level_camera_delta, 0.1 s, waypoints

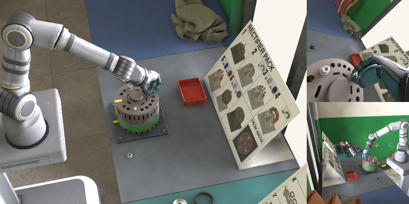R -35 1147 1023, 0 100 0, 76 0 65, 5, tips 14 31 103, 21 48 105, 4 48 104. Base. Camera 1279, -2 76 65, 100 2 0

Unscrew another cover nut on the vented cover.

R502500500500440500496t498516493i498492497m500493497 B500499500
